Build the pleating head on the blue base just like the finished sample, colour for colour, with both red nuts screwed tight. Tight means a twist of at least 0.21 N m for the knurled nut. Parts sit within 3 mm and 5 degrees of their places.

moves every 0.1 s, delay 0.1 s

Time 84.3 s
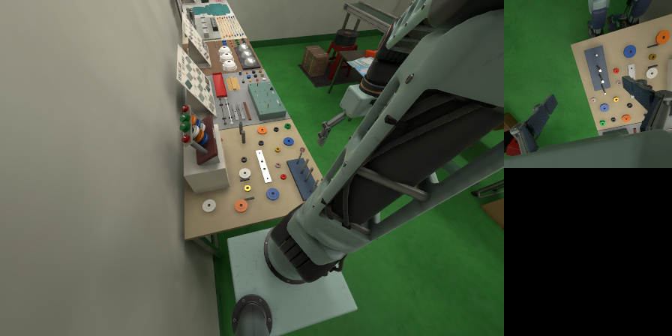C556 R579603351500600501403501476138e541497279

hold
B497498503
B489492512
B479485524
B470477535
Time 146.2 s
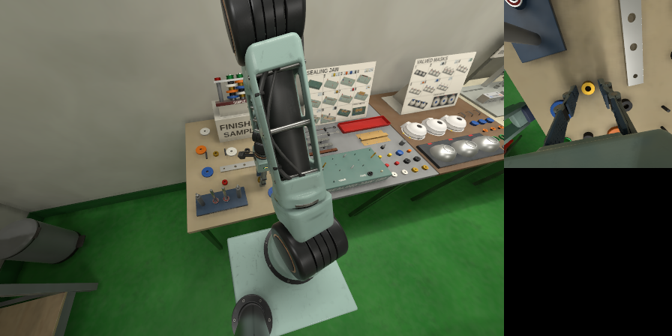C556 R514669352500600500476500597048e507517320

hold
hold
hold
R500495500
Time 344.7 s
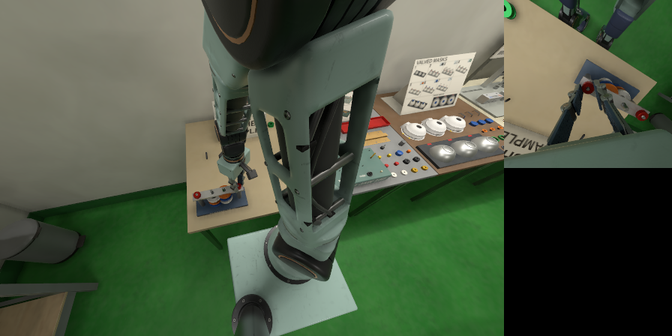C556 R490643329499600500439500420027e511500284

R502500500500554499500
R502500500500555499500
R502500500500555499500
R502500500500554499500e487503493
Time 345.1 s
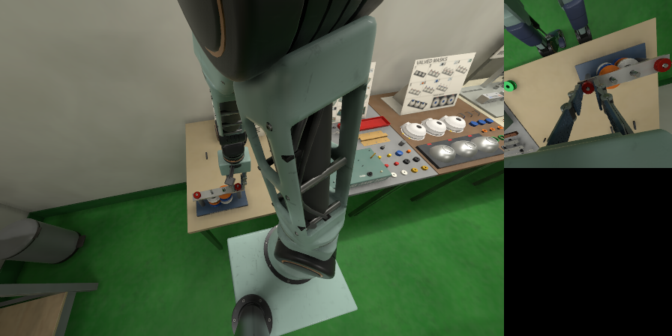C556 R490643329499600500400499490027e508501282

R502500500500555499500
R502500500500554498500
R503501500500554498500
R503501500500554499500
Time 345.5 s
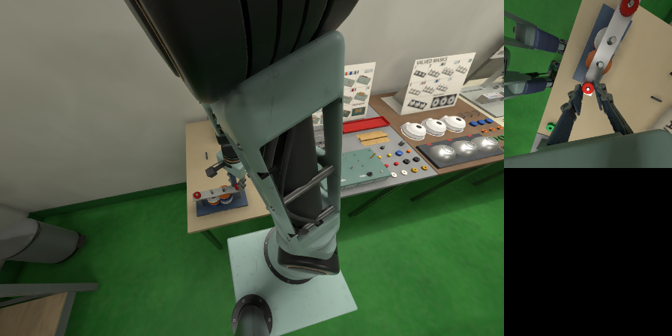C556 R490643329499600500425499566027e503502279

R503501500500555499500e479508488
R503501500500555498500
R503501500500555498500
R503501500500555498500
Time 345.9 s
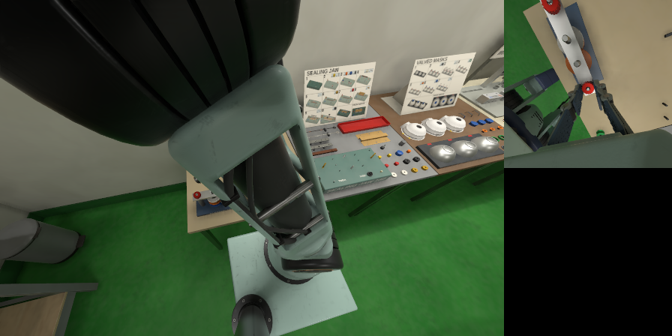C556 R490643329499600501488499599027e495504274

R503501500500555499500
R503501500500554499500
R502500500500554499500
R501500501500554498500
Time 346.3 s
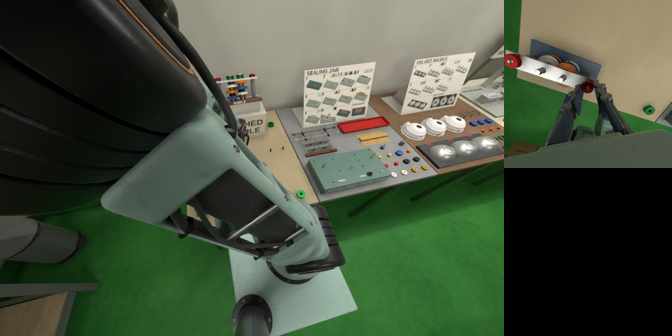C556 R490643329499600500572501569026e485509269

R501500501500554498500
R502500501500555498500
R502500501501551498500e468531486
R502500501501538499500e469531486
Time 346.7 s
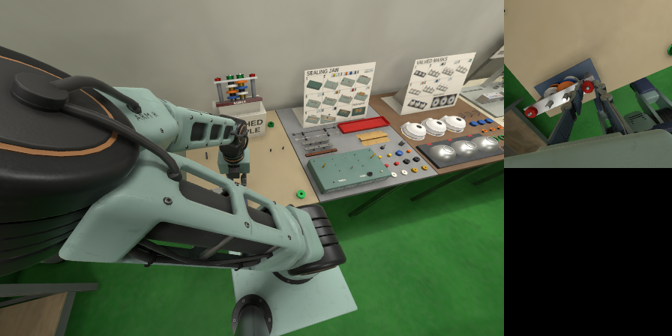C556 R490643328499600499600501495026e473518263

R503500501501522498500e470534488
R503500501500515498500e464548487
R503500502500514499500e456567486
R502500502501509499500e468556490
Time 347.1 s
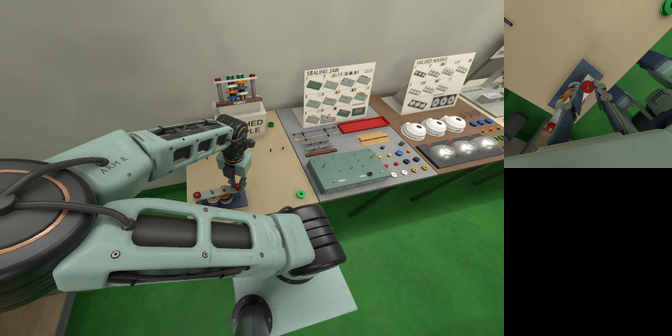C556 R490643328499600499592501461026e460533257

hold
hold
hold
R500500500500500500500
hold
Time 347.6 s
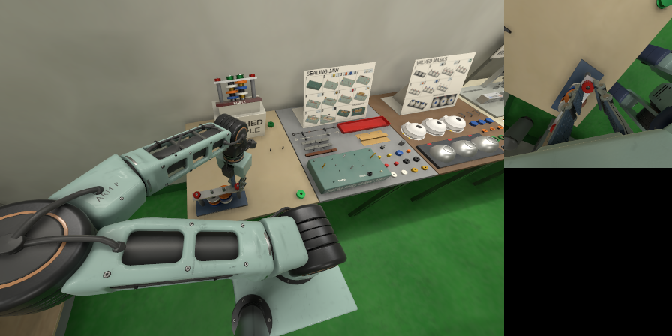C556 R490643329499600499590501456026e452547255

hold
hold
R502500501500492499515
R502500502501482499511
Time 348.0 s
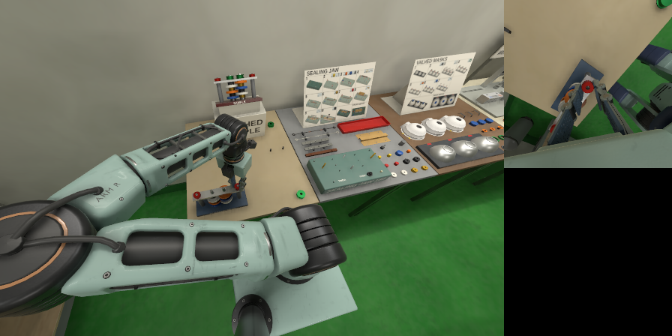C556 R490643328499600499590501456026e452547255

R502500501501468500500
R501500500500454500500e508484502
R500500500500449500500
R499500500500448500500
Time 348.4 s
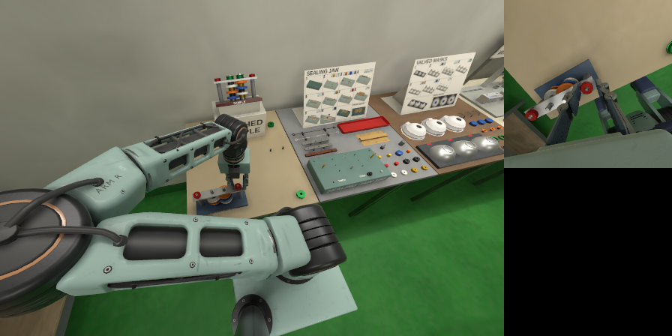C556 R490643329500600500599500512037e454542255

R500500500500448500500e513480503
R500500500500448500500
R500500500500448500500
R500499500500449501500e516478506
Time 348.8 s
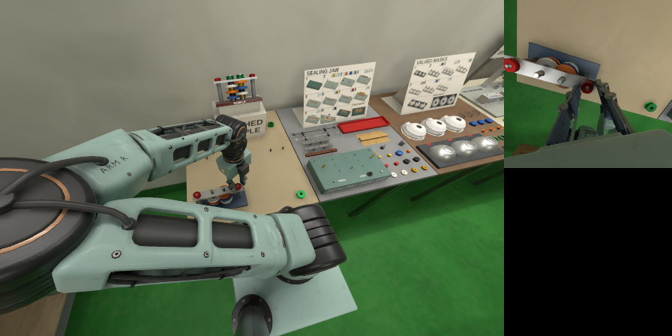C556 R490643329500600500561500579037e460533257

R501500500500449501500
R500500500500449500500
R500500500500448500500
R500500500500449500500e522480509
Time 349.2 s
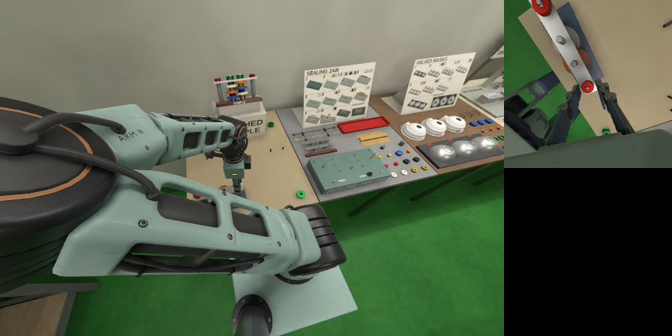C556 R490644329500600500487500599037e468523261

R501500499500449500500
R500500499500448500500e524481511
R500500500499449501500
R500500500499449501500e524484514
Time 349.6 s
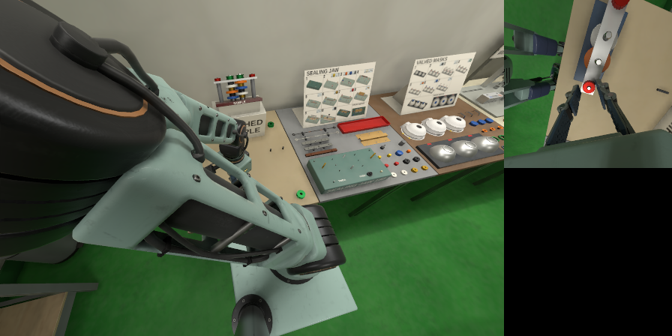C556 R490644329500600500420500560037e478514265

R500499500500449500500
R500499500500448500500
R500500500500449501500e522489513
R500500501500448501500
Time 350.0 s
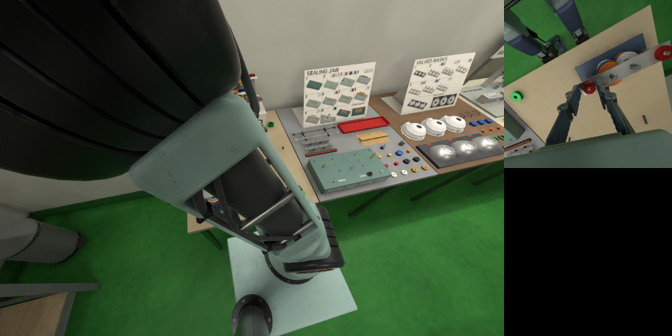C556 R490643329500600500401500486037e489507271

R500500499500448500500
R500500500500449500500
R500500500500448500500e514495509
R500500500499449500500
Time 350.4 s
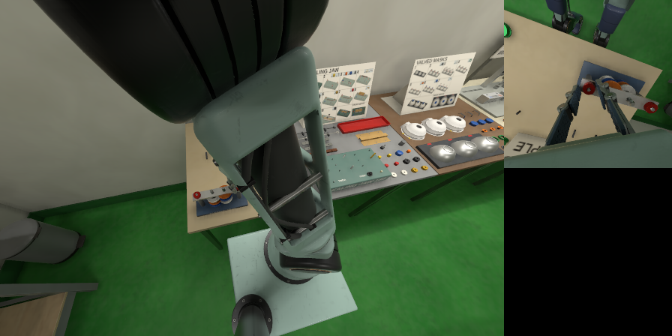C556 R490643329500600500433500426037e498503277

R500500500499448500500
R500500501500449501500
R500500500500449501500e511498505
R500500499500449501500
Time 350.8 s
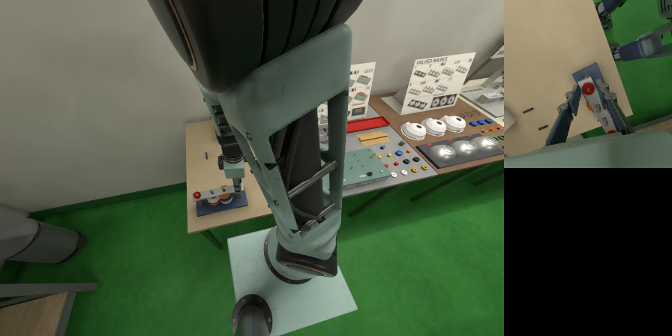C556 R490644329500600500516500401037e504501281

R500500500500448500500
R500500500500450500500
R500500500499459500500
R500500500499470500500
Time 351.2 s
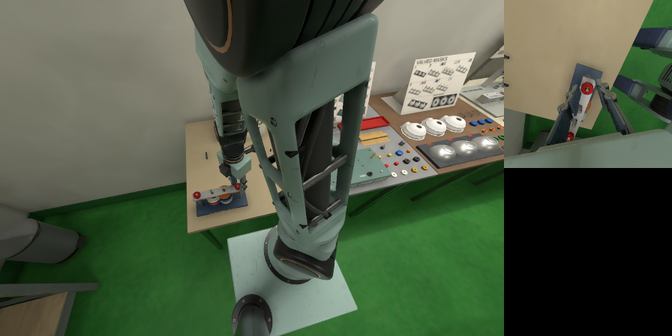C556 R490643329500600500580500439037e508501283

R500500500500484501500
hold
R500500500500500500500
hold
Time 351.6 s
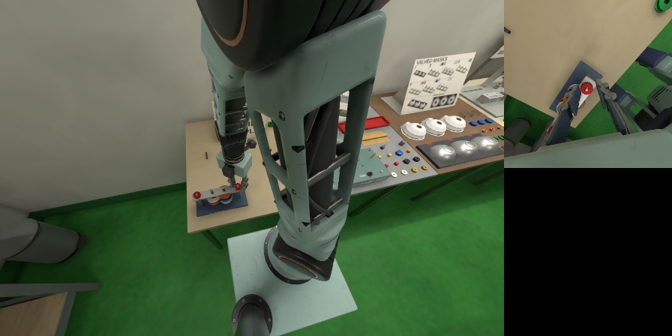C556 R490643329500600500590500457037e510500284

R500500500500502500479
R500500500500508500500e496500497
R500500500500517500500
R502500498500531499500
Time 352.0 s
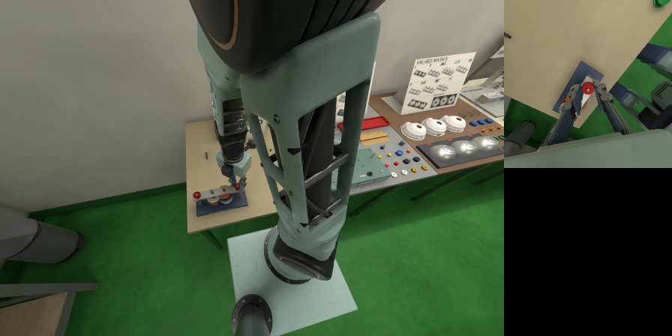C556 R490643329500600500586500449026e509500283

R502500498500544499500
R502500499500550499500
R501500499499551499500e488502494
R501500499499552499500
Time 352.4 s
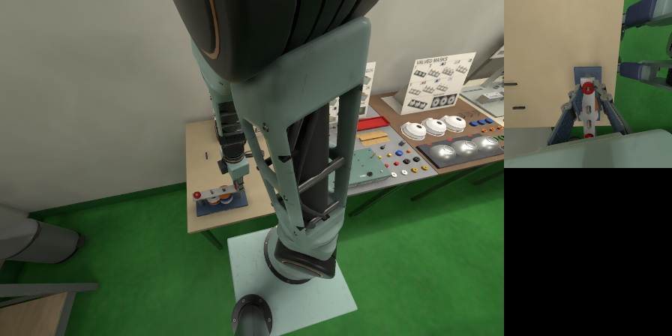C556 R490643329500600500538500407026e507501282

R501500499500551499500
R501500499500550499500e486503493
R501500500500551499500
R501500500500550499500
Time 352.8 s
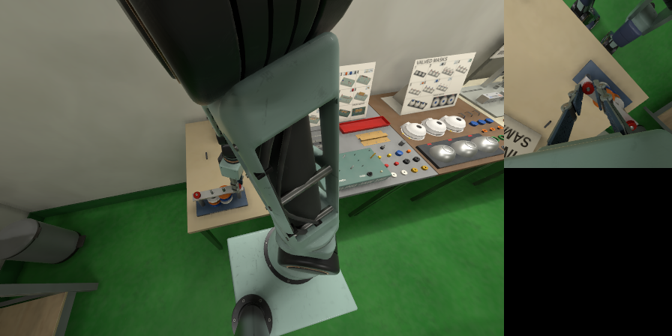C556 R490644329499600500462500407026e502502279

R501500500500551499500e482507490
R501500500500551499500
R501500501500551499500
R502500501500551499500e476511488
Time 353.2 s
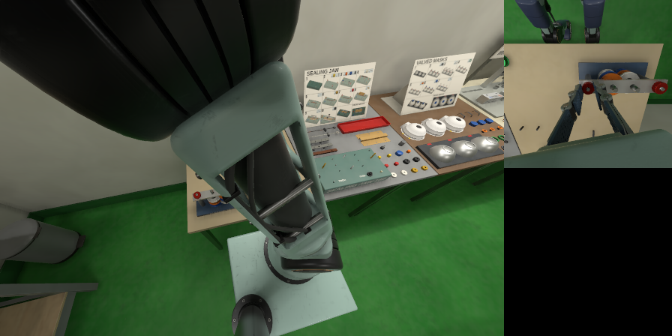C556 R490644329499600500413499451026e495504275

R502500501500550499500
R502500501500551499500
R502500501500551498500e472517485
R503500501500551498500
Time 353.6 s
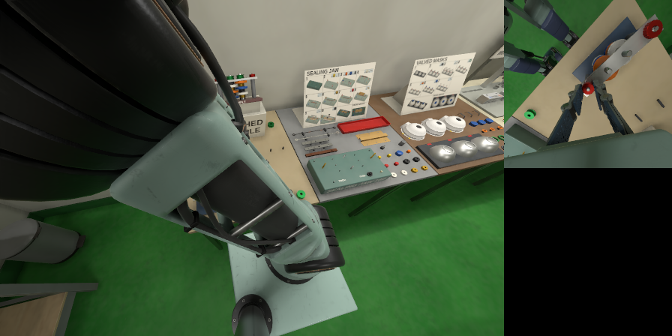C556 R490644329499600500407499536026e486508270

R503500501500550498500e471521485
R503500501500550498500
R503500501500550498500
R503500501500551498500e473525488
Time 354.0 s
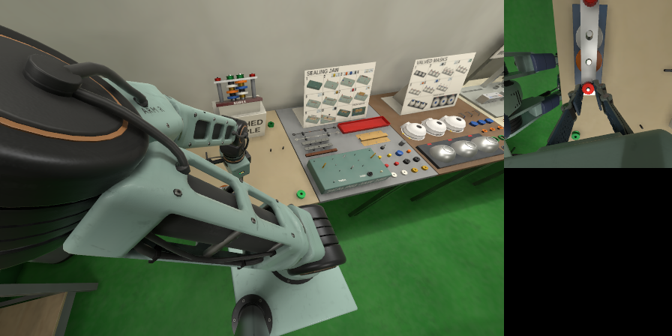C556 R490643329499600500449499586026e475516264

R503500501500550498500
R503500500500550498500
R503500500500549498500
R503500500500541498500e483522494
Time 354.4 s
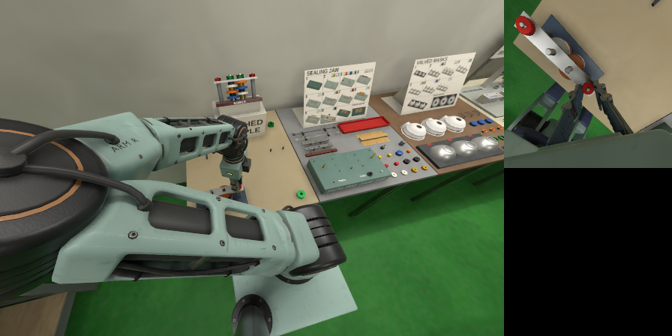C556 R490644329499600501532500595026e466526259

R503500500499531498500
R503500500499522499500
R503500499500516499500
R503500499500514499500
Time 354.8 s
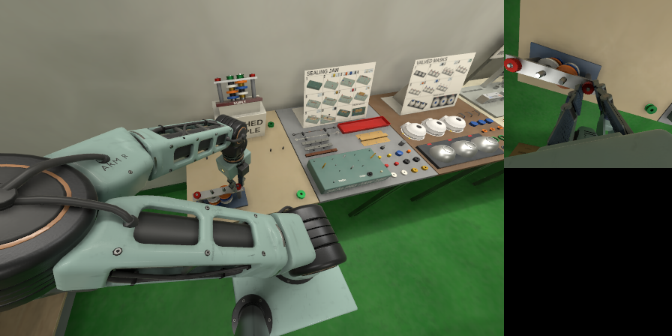C556 R490644329499600500569500572026e460532257

R503500499500513499500
R503500499500510499500
R500500500500496500500
hold
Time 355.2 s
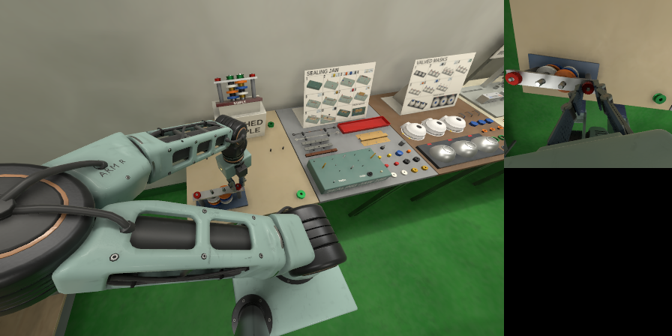C556 R490644329499600500579500561026e459534257

hold
hold
hold
R500500500500503500500
R500500500500506500500
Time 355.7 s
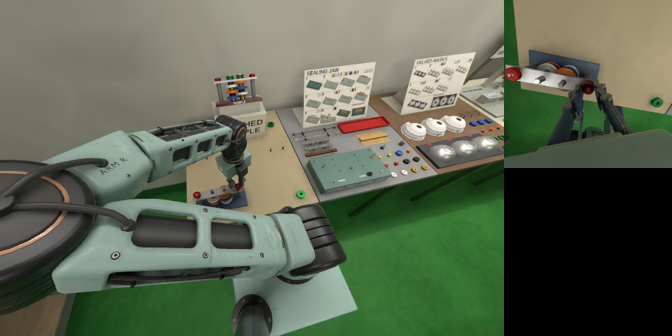C556 R490644329499600500576500565026e459533257

R500500500500508500500
R500500500500509500500
R500500500500509500500
R500500501500509500500
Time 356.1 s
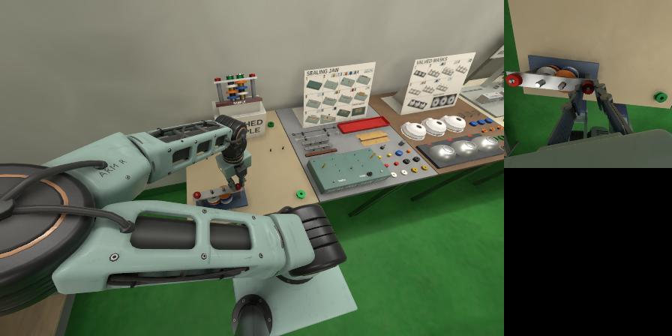C556 R490644329499600501582500557026e459534257

R500500501500506500500
hold
hold
hold
R500500500500501500515
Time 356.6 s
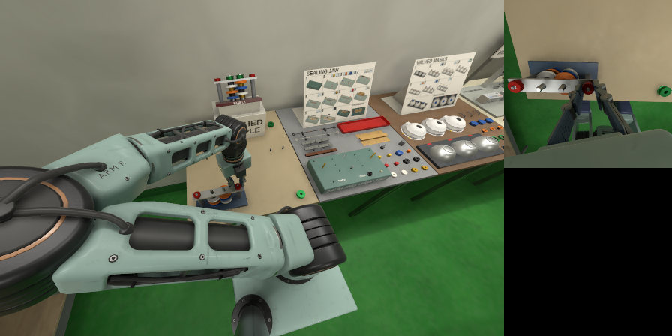C556 R490644329500600500586500551026e458535257

R500500500500501500514
hold
hold
hold
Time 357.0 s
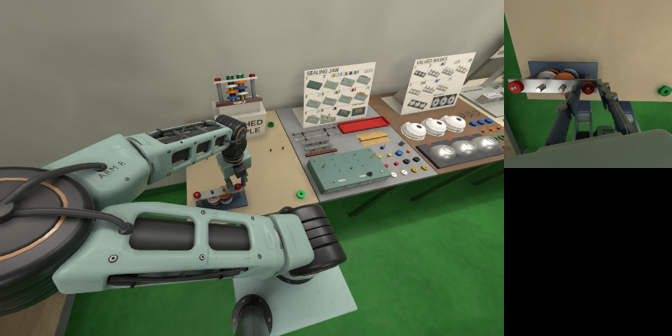C556 R490644329499600500586500550040e458535257

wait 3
R501492500500500500516
R503485500
R512484500499497500500
R523486501499493500500e506490509
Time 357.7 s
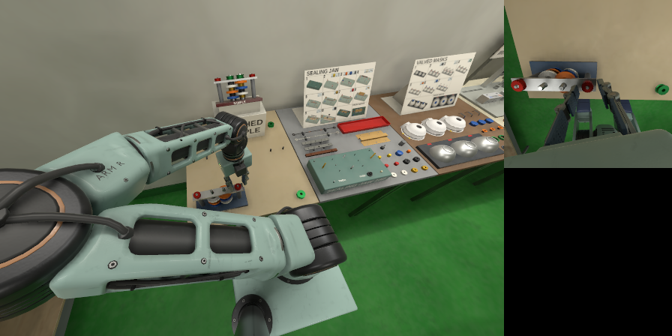C556 R490640329499600501586500550050e459534255

R534490502500484500500e511483517
R541495501500473500500
R546498501500466500500
R548500502500462500500
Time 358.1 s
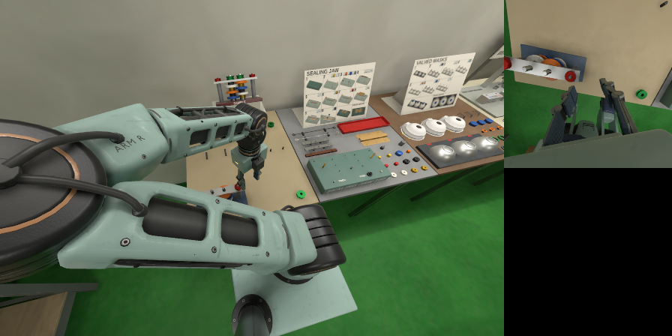C556 R504636330499600500571500570056e465526263

R548500502500460499500
R548501502500459499500
R547503502500460499500
R547505502500461499500
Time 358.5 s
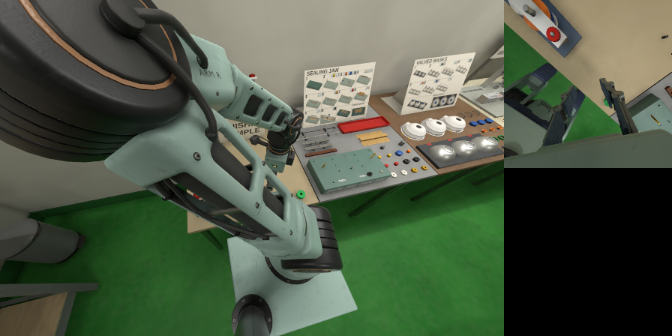C556 R526636331499600500519501598056e483511278

R545510503501461500500e547486531
R542515504501463500500e530499538
R538521503501465499500e517509545
R534527502500467499500e514515549
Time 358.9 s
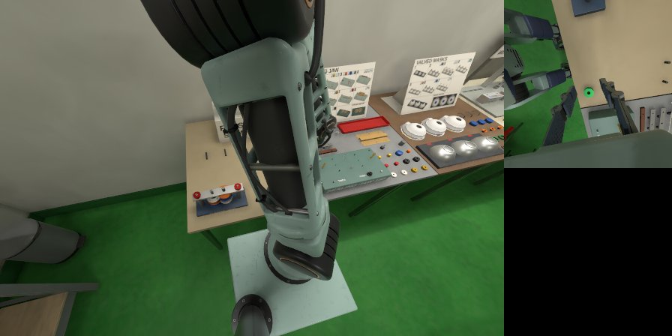C556 R543639332498600500469499595056e503505293

R528527501500476499500e521513542
R523524501501485499500
R515518501501493499500
R507513500
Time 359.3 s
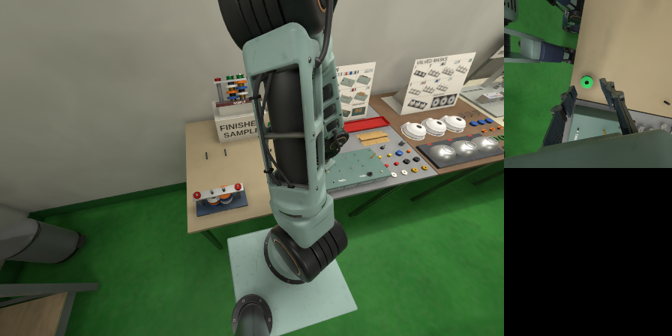C556 R558652333500600500431500573056e512510312

R501507500
hold
R500500500500500500500
R500500500
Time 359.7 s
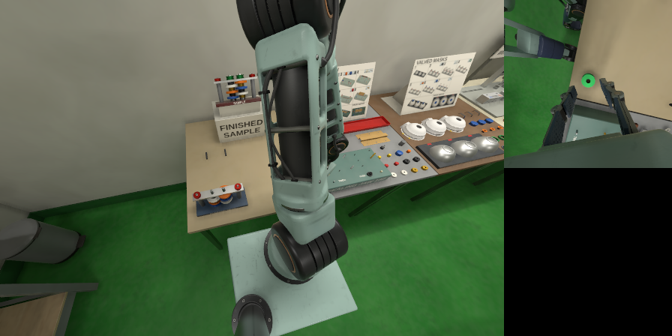C556 R560655333500600500430500572056e515512316

hold
hold
R501506500
R501513500
R502519501
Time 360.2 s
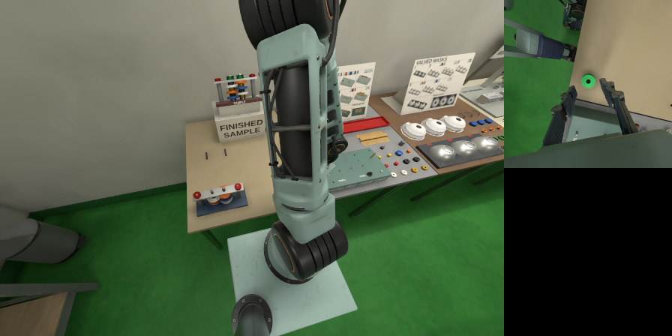C556 R561657333500600500430500572056e515513317

R502522501
R501521500
R500517500
R500512500
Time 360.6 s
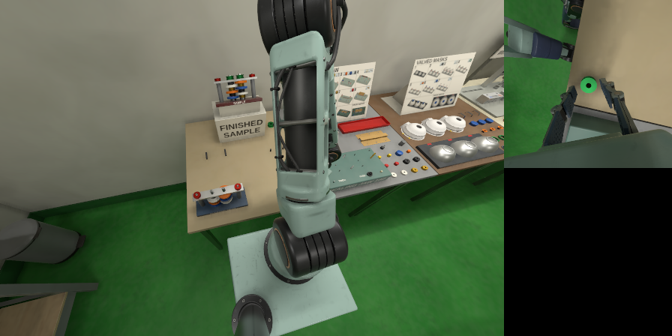C556 R561667333500600499430501572056e521518325

R500508500
R500504500
hold
hold
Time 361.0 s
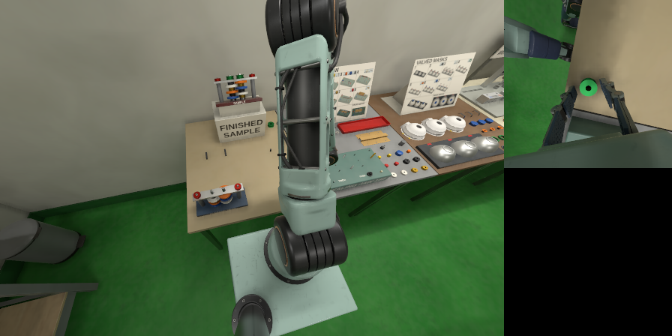C556 R561670333500600500430500572056e523520329

R500500499500500500470
hold
R500500500
hold
hold
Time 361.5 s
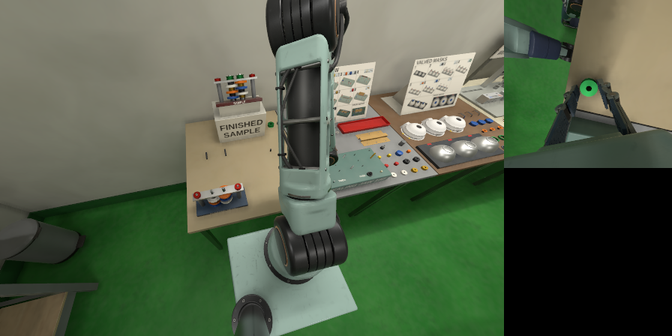C556 R561670333500600500430500572037e523520329

hold
R500499500
R500492500
R497484501
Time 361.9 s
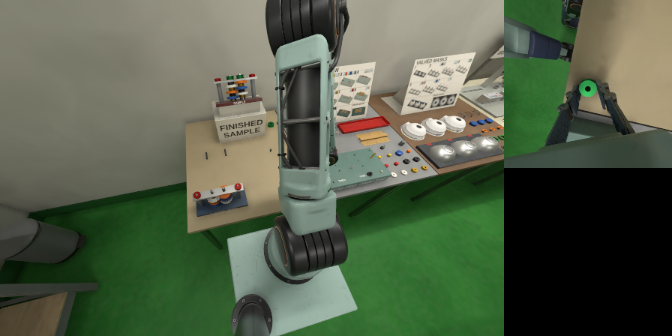C556 R561670333500600500430500572036e523520328

R486478503500498500500e477485477
R474475504500496500500e468483470
R463476506500492500500
R456479507500488500500
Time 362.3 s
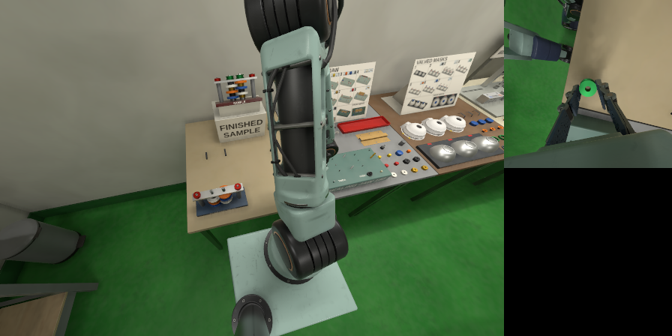C556 R555660334500600500428500569036e515514318

R452480509499484500500
R452482508499483500500
R452482509500483500500e480492464
R452482509500483501500e485494466
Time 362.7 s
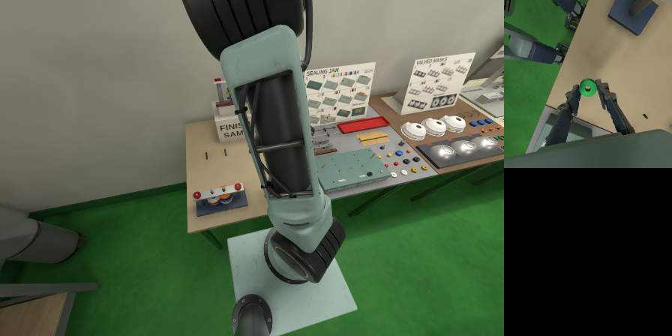C556 R534651338501600500414501552036e503508301

R452481508500483501500e489495469
R453482509500483501500e493496474
R452482509500483501500e495497479
R452482508500483500500
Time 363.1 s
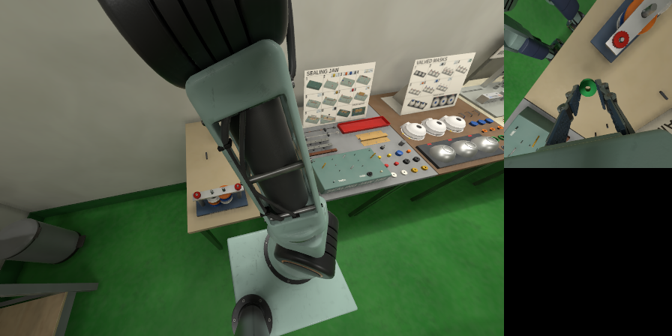C556 R512643341501600500404501528036e497505287

R451482504500483500500
R451485498500483501500
R453489488500483501500
R456493478499483501500
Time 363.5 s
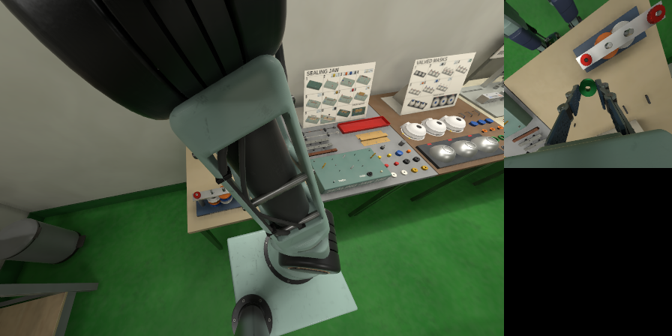C556 R490635342501600500400501502036e495505278

R461496471500485501500e503497481
R466499469500488501500e502498481
R471502471500492501500e501499486
R477504477499496500500e499501491
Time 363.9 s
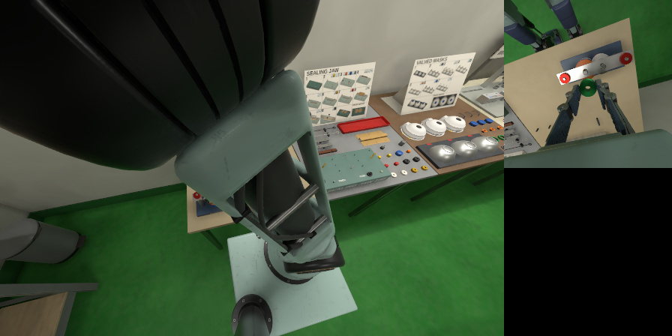C556 R473633330501600501402501479036e496503270

R486506485499498500500e496503495
R493507493e494503499
R498505497e496501501
hold
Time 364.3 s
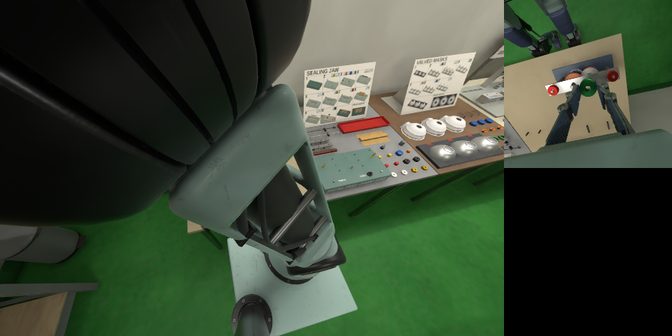C556 R466635323501600500403501475036e494504267

hold
hold
hold
R498503500
R496505500
